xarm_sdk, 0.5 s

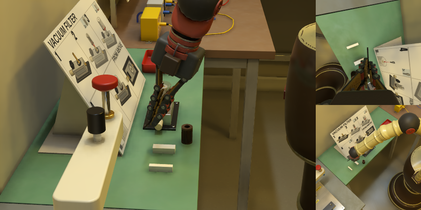R 422 515 101, 34 -4 -94, 94 -5 34, 2. Camera 76 1458 616, 31 -84 -44, -94 -33 -1
arm.set_servo_cartesian([421.7, 515.2, 101.0, 160.2, 1.1, 86.6])
arm.set_gripper_position(16)

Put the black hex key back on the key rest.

arm.set_servo_cartesian([401.5, 536.0, 67.3, 154.5, 0.9, 102.3])
arm.set_gripper_position(0)
